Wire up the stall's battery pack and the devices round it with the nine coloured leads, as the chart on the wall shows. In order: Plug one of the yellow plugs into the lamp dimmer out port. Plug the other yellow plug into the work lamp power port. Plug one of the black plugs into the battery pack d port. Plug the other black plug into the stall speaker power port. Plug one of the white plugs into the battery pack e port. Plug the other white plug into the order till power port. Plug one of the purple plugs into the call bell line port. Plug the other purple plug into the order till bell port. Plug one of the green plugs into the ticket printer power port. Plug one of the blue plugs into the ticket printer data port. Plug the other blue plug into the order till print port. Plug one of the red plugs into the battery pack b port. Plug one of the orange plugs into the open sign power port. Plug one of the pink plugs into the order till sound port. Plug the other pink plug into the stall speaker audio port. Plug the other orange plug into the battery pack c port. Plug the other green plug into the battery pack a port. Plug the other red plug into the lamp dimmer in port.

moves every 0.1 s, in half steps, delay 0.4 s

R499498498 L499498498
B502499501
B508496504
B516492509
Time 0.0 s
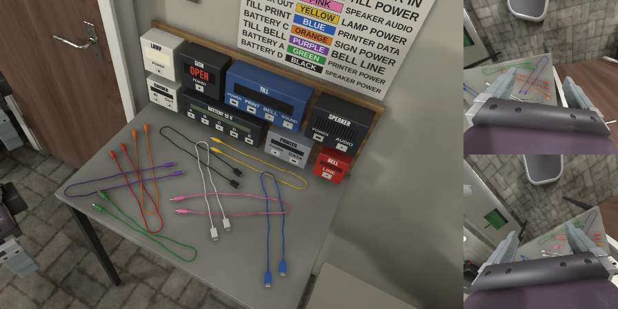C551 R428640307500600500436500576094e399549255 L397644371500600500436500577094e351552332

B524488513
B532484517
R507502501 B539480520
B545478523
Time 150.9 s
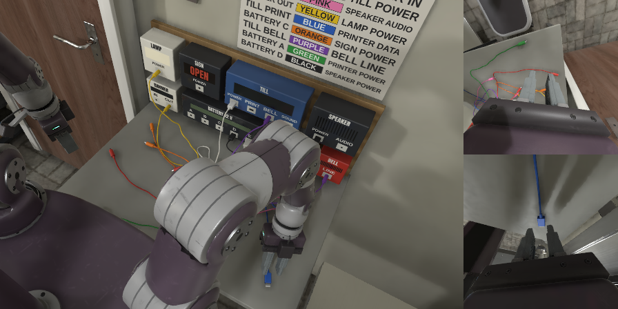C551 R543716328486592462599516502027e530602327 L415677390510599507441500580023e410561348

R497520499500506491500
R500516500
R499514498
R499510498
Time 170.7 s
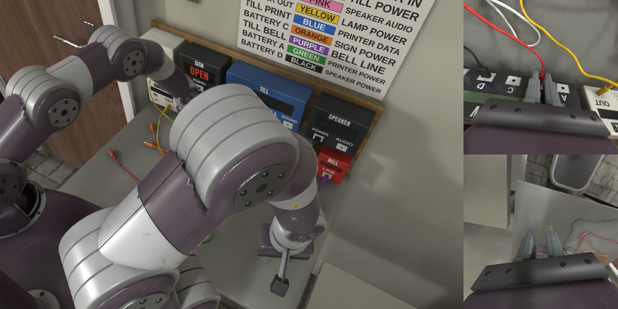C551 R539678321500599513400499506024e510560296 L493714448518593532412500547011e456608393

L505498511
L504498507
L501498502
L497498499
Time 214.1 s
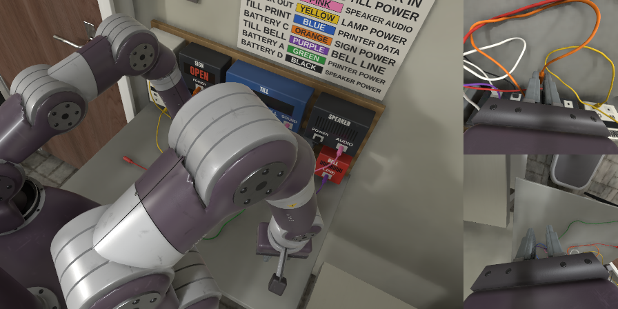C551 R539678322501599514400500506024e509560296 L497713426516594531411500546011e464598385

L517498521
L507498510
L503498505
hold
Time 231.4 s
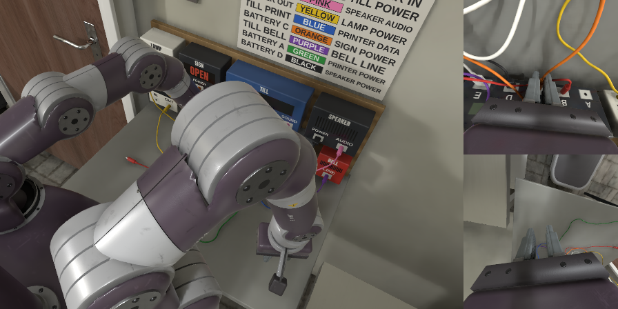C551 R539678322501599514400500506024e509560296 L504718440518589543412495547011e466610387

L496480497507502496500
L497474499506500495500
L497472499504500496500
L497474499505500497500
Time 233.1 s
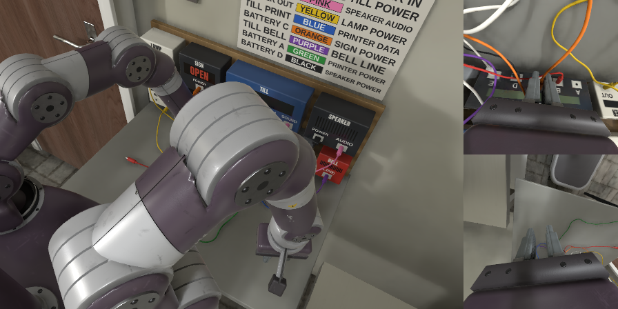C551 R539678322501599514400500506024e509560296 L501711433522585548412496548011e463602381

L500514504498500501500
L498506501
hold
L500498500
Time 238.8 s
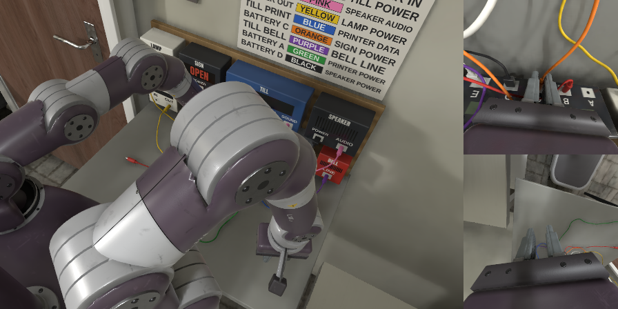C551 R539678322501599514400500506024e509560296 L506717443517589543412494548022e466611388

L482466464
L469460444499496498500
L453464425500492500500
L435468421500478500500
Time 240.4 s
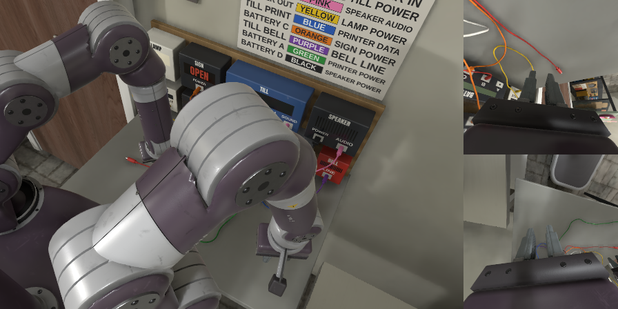C551 R539678322501599514400500506024e510560296 L460702400477587544410498456022e464583368

L416518430502440504500
L420530435501442502500
L427542440501448502500
L447546457501462502500
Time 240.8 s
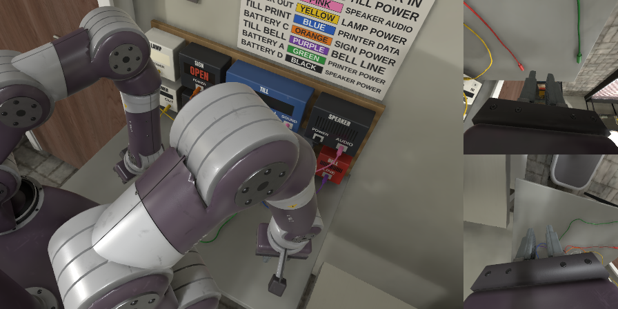C551 R539678322501599514400500506024e509560296 L442704385459586531438499421022e465585366

L471546479501480502500
L489532492
Re501500502 L496514496e485512492
hold
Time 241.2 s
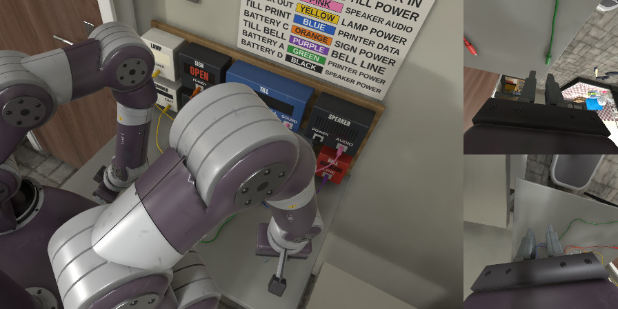C551 R539678322501599514400500506024e509560296 L428713373449585515471500404022e465595370

L499500498
hold
L498500501
hold
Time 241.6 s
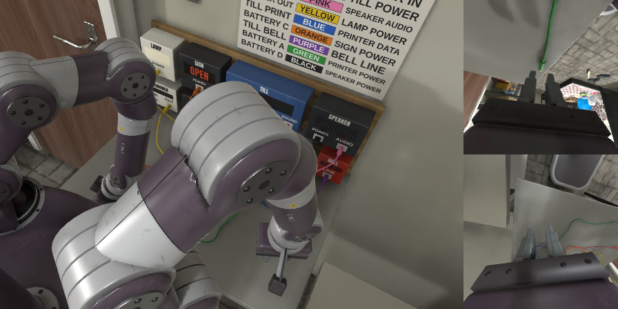C551 R539678322501599514400500506024e510560296 L426717372448585514474500403022e464600369

hold
hold
L499502498
L500506500
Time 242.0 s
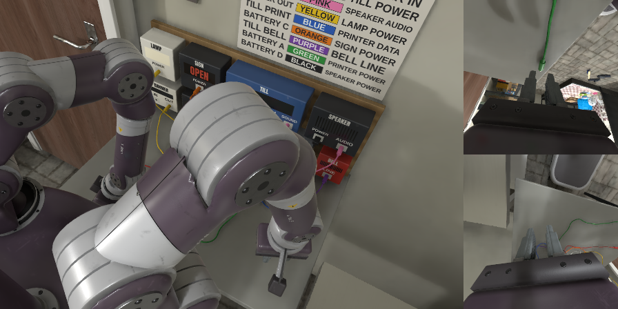C551 R539678322501599514400500506024e510560296 L426717372448585514474500403022e464600369

L500510500501498502500
L500510500
L500510500
L500510500
L499510498
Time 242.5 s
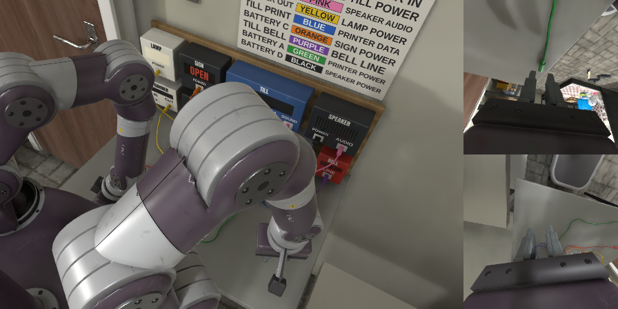C551 R539678322501599514400500506024e510560296 L427719372448584514475500403022e465602370

L497510499
L497510499
L499508498
L500508500
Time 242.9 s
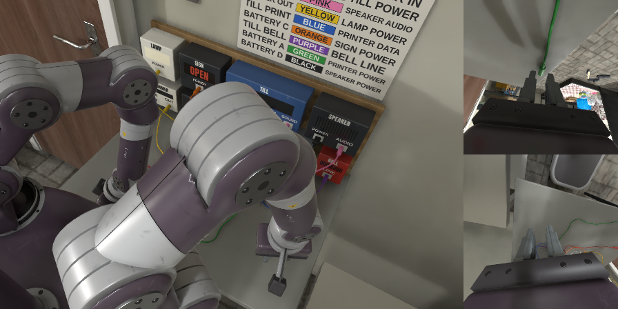C551 R539678322501599514400500506024e510560296 L427721372448584514475500403022e465604370

L500508500
L500506500500500500478
L498504501
hold
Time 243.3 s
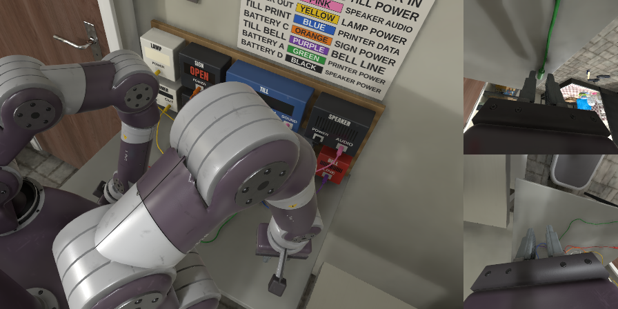C551 R539678322501599514400500506024e510560296 L427723372448584514475500403022e466606370

hold
hold
hold
hold
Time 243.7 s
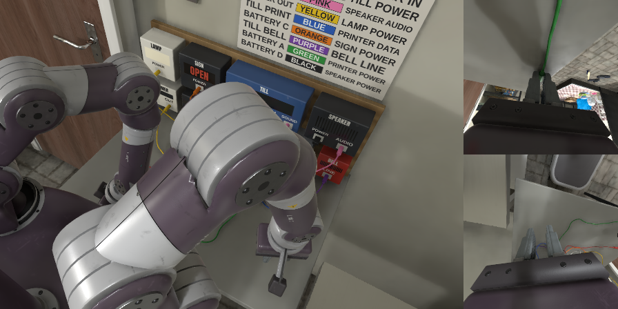C551 R539678322501599514400500506024e510560296 L427724372447584514475500403011e466607370

L502472504500502500500
L507444514500508500500
L519436538500524500500
L532440560501542502500
L544452574501556502500
L549466580501562502500
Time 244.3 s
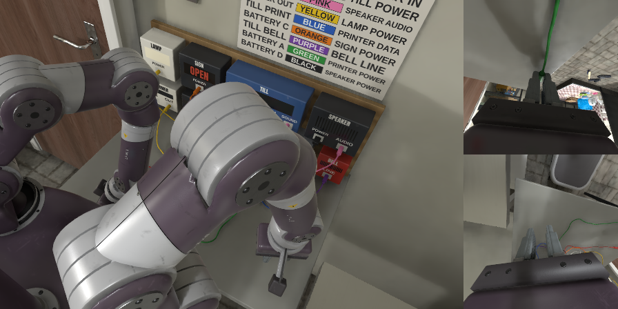C551 R539678322501599514400500506024e510560296 L428718374448584515472500404011e465601370

L548480579503562501500
L549490576502562499500
L551496571502562499500
L549498567502564499500
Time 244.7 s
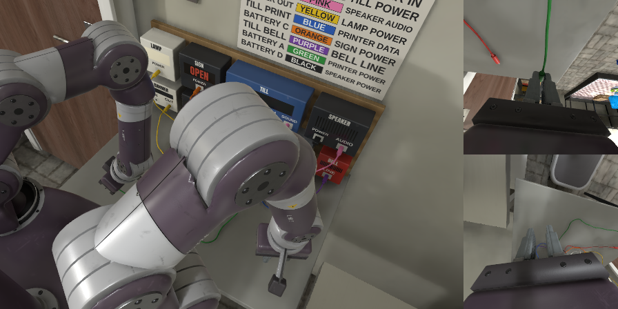C551 R539678322501599514400500506024e510560296 L437708389457584533438499421011e462590370

L548502565502564499500
L550506564501562497500
L548514561501562497500
L546520560502564499500
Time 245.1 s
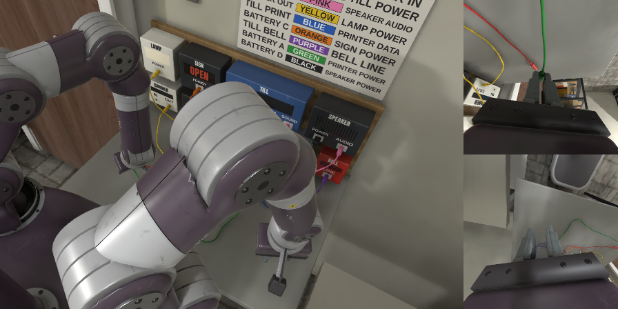C551 R539678322501599514400500506024e510560296 L447707405476584549409499458011e458590373

L548522559502564499500
L551522562499562498500
L555524573499556498500
L556524584501548497500
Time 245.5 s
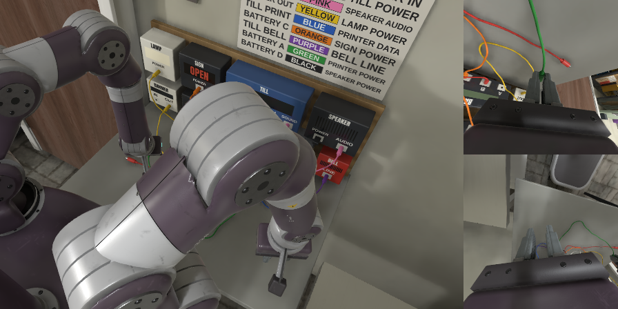C551 R539678322501599514400500506024e510560296 L458711418501584555400499503011e452594379

L553512588501530497500
L548496586
L539484568
L529478548
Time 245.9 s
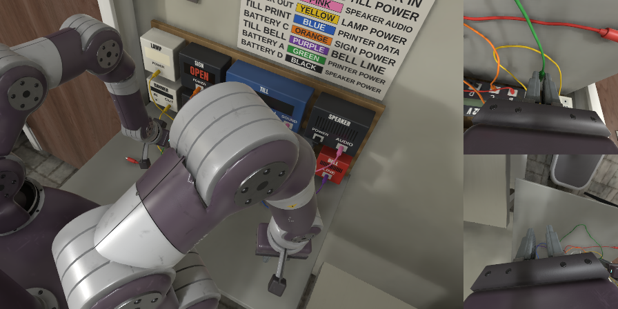C551 R539678322501599514400500506024e509560296 L470717434523584549410500543011e446602389

L518482527
L509488509
L505492502
L504496498
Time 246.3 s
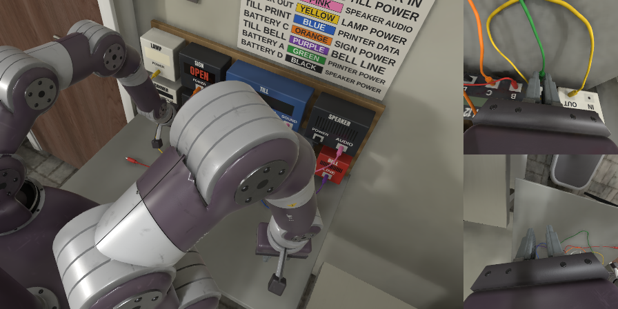C551 R539678322501599514400500506024e509560296 L479715450526584548412500547011e447606393

hold
hold
hold
hold
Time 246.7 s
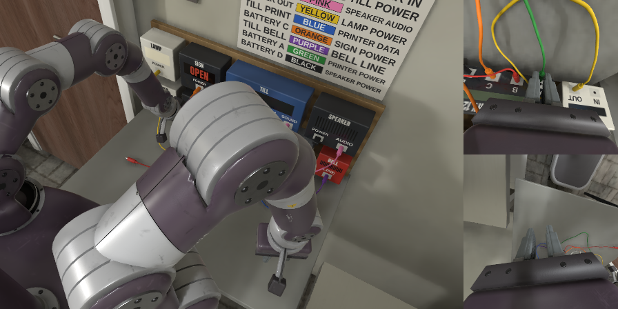C551 R539678322501599514400500506024e509560296 L481713451526584548412500547011e447605393

hold
hold
hold
L501496497
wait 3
L499498503
L497498508499500503500
L496498509
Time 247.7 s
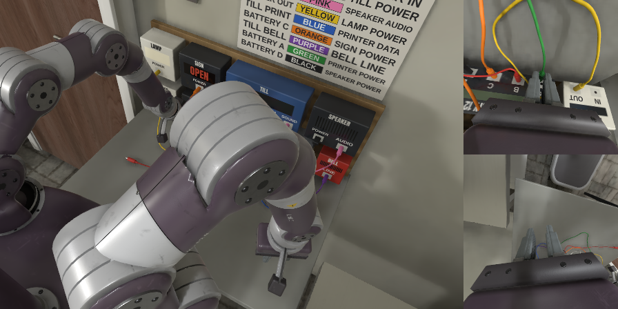C551 R539678322501599514400500506024e509560296 L481713451526584548412500547011e447605392

L494496510498502501500
L496496511
L501498511
L504498507
L506498508
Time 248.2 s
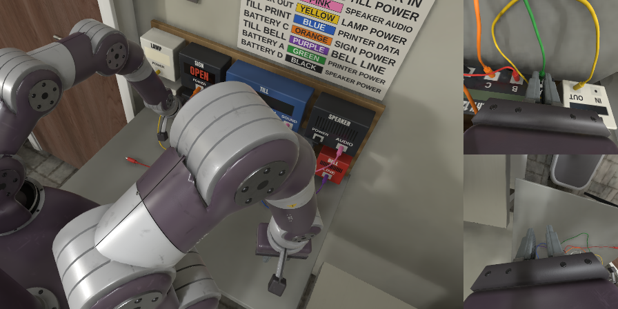C551 R539678322501599514400500506024e509560296 L481713452525584548412499548011e447606393

L507496510
L505496511
L507496514
L508496516
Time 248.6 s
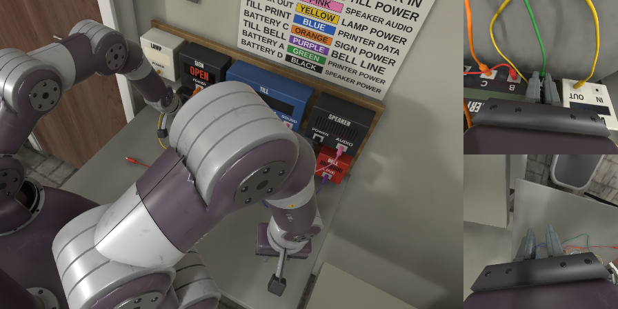C551 R539678322501599514400500506024e509560296 L481713455525585547412500548011e447607394

L509496518
L507496514
hold
L504496509
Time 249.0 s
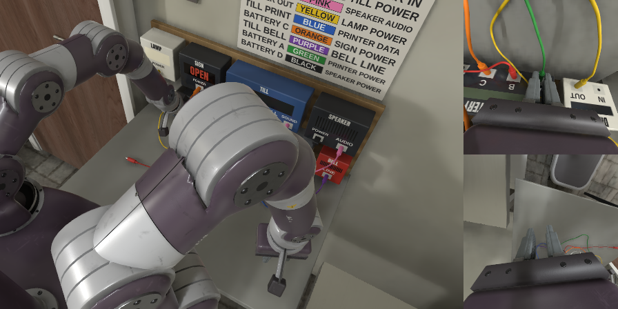C551 R538678321501599514400500506024e510560296 L482713456525585546412500548011e447608395

L503496505
L500496500
L498496496
hold
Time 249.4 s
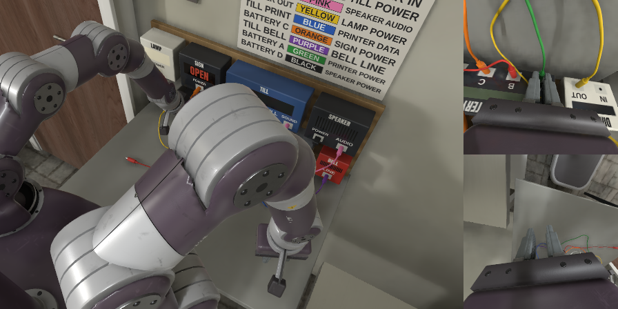C551 R538678321501599514400500506024e510560296 L482713456525585546412500548011e447608395

L498496496
hold
hold
L498496496500500500514
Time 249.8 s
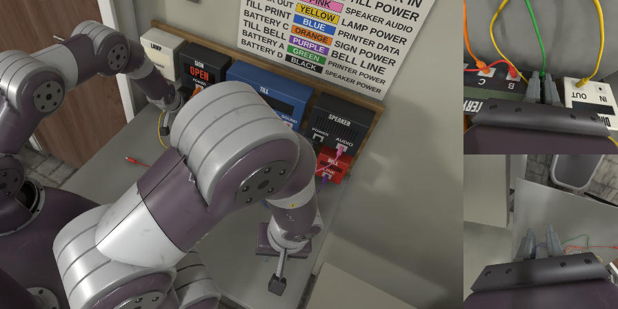C551 R539678322501599514400500506024e510560296 L482713456525585547412500548011e447607395

L498496496500500500511
hold
hold
hold
